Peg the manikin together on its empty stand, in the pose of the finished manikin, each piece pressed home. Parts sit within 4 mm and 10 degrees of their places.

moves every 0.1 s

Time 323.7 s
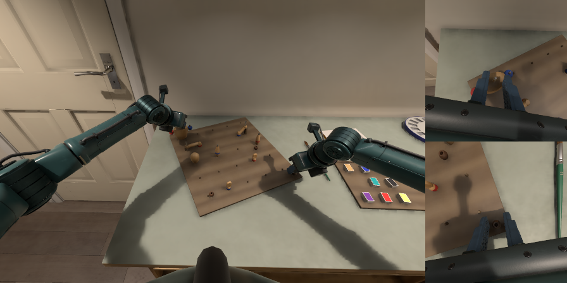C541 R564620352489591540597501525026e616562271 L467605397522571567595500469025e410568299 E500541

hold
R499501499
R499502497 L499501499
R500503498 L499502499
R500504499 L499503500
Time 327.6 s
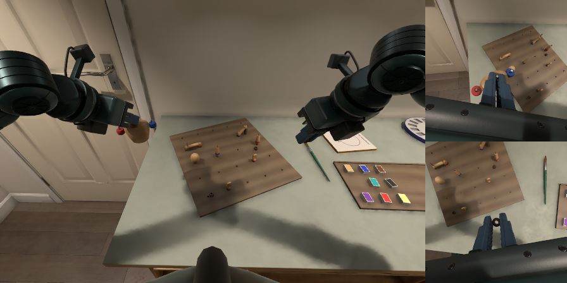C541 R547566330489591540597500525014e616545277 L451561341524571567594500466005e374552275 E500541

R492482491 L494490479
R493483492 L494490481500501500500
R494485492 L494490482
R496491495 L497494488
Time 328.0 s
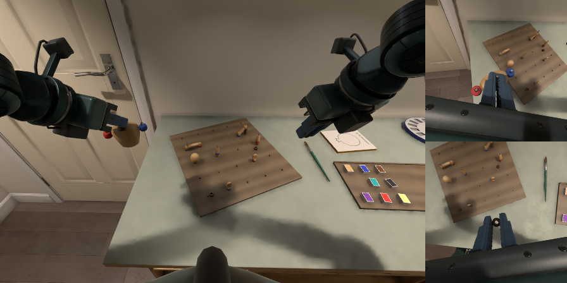C541 R544560326489591540597500525014e614542280 L448557333524571567594500465005e371549270 E500541

hold
hold
L500500501
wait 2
R500500500
B500499500
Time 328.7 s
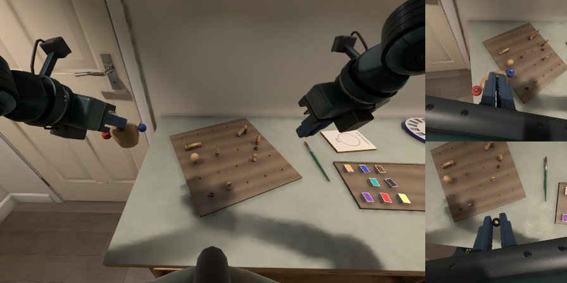C541 R544559326489591540597500525014e614542281 L448557333524571566594500465005e370549270 E500541

B500497500
B500494500
B499493499
B499491499
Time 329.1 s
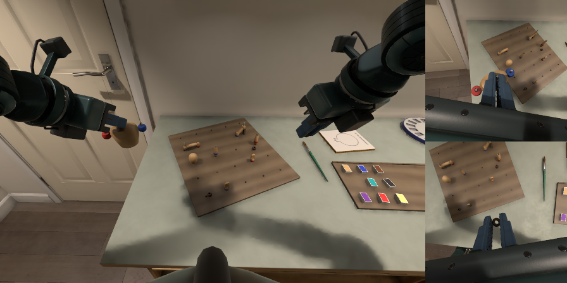C541 R544559326489591540597500525014e614542281 L448557333524571566594500465005e370549269 E500541

B499490499
B500487500
B500486499
B499484499
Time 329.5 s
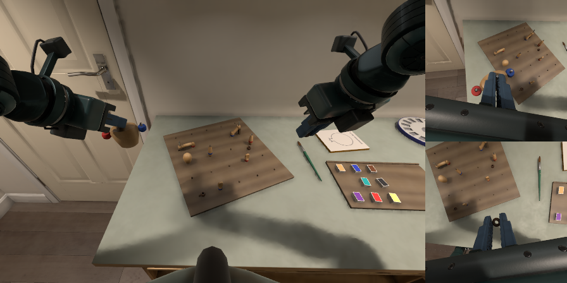C541 R544559326489591540597500525014e614542281 L448557333524571566594500465005e370549270 E500541

B499483499
B499481499
B499479499
B499478499
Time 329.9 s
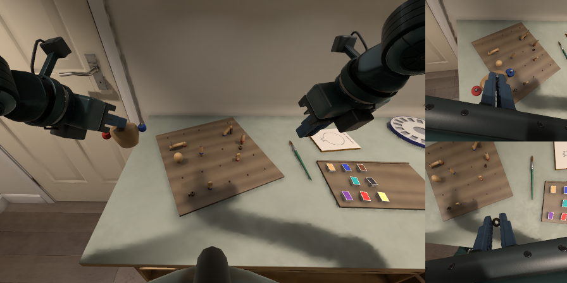C541 R544559326489591540597500525014e615542281 L448557333524571566594500465005e372549269 E500541

B498476499
B498475498
B498473498
B499472498
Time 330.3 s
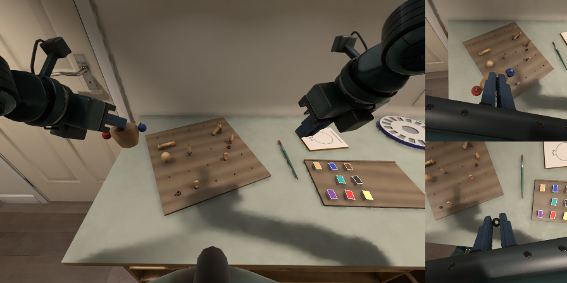C541 R544559326489591540597500525014e614542281 L448557333524571566594500465005e370549270 E500541

B499471498
B499469498
B498468498
B498467498
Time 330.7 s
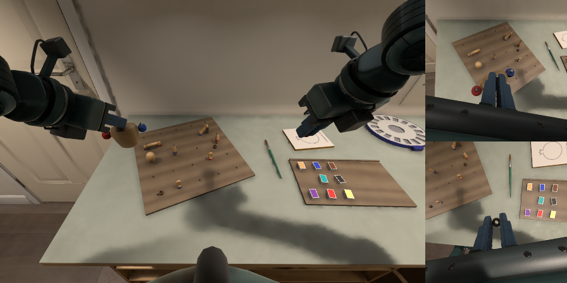C541 R544559326489591540597500525014e614542281 L448557333524571566594500465005e370549270 E500541

B498466498
B498465498
B498464498
B498463498
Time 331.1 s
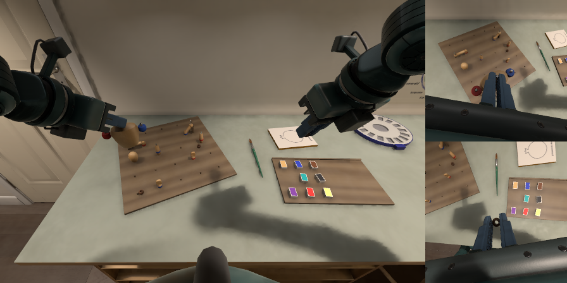C541 R544559326489591540597500525014e614542281 L448557333524571566594500465005e370549270 E500541

B498462498
B498461497
B498460497
B497460497
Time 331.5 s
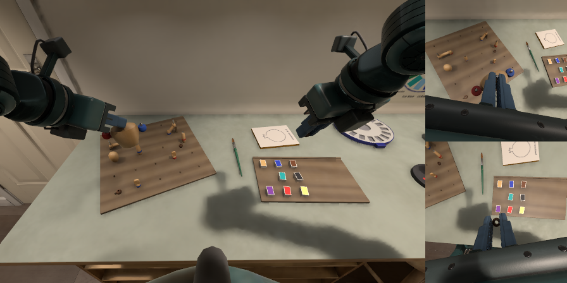C541 R544559326489591540597500525014e616542281 L448557333524571566594500465005e373549270 E500541

B497459498
B498459498
B498459498
B498458497
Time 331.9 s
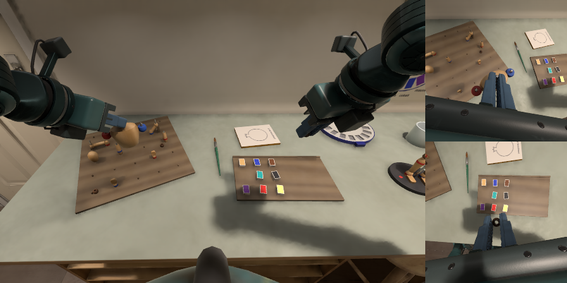C541 R544559326489591540597501525014e613542281 L448557333524571566594500465005e370549269 E500541

B497458497
B497458497
B498458498
B498457498
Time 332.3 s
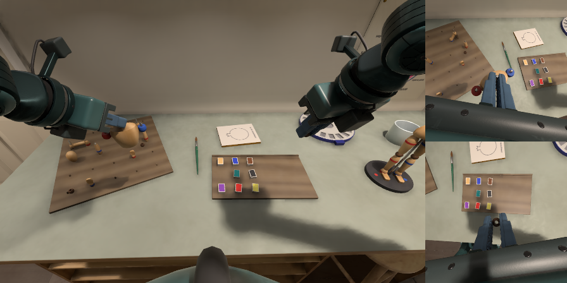C541 R544559326489591540597500525014e614542281 L448557333524571566594500465005e370549270 E500541

B498457497
B497457497
B497458497
B498459498
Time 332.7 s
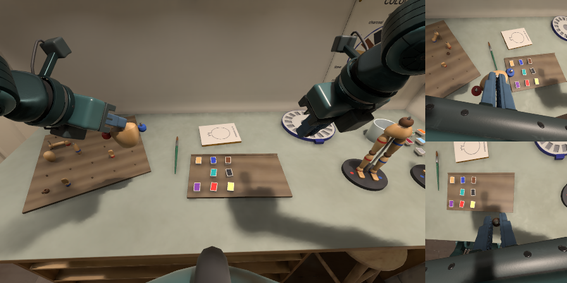C541 R544559326489591540597501525014e614542281 L448557333524571566594500465005e370549270 E500541

B498459498
B498459498
B498459497
B498460497
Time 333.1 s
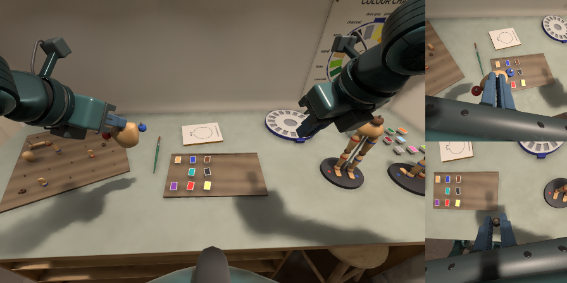C541 R544559326489591540597500525014e614542281 L448557333524571566594500465005e370549270 E500541

B497461497
B497462498
B498463498
B498463498
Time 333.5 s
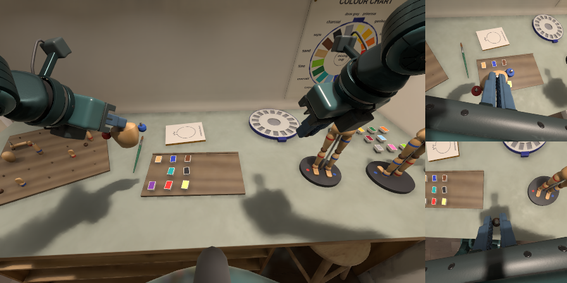C541 R544559326489591540597500525014e614542281 L448557333524571566594500465005e370549270 E500541

B498464498
B498465498
B498466498
B498467498
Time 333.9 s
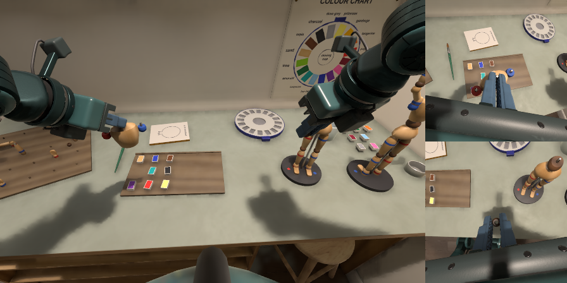C541 R544559326489591540597500525014e614542281 L448557333524571566594500465005e370549270 E500541

B499469498
B499470498
B498471498
B498472498
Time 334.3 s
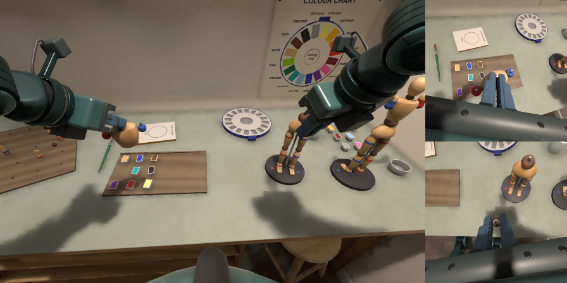C541 R544559326489591540597500525014e615542280 L448557333524571566594500465005e372549269 E500541

B498474498
B499476499
B499477499
B499478499
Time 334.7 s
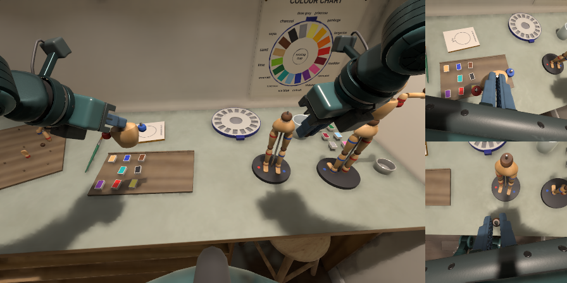C541 R544559326489591540597500525014e614542281 L448557333524571566594500465005e370549270 E500541

B499480498
B499482499
B499483499
B499485499
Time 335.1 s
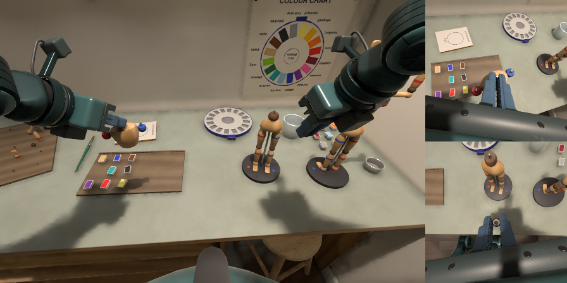C541 R544559326489591540597500525014e614542281 L448557333524571566594500465005e370549270 E500541

B499487499
B499489499
B500490499
B500492500
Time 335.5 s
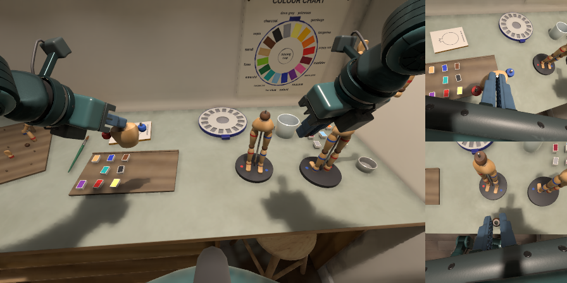C541 R544559326489591540597500525014e614542281 L448557333524571566594500465005e370549270 E500541

B500493500
B499495500
hold
hold
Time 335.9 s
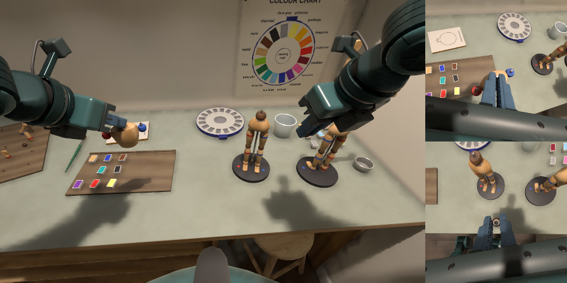C541 R544559326489591540597501525014e613542281 L448557333524571566594500465005e370549270 E500541

hold
hold
hold
R501498501500499500500 L507499502500501500500
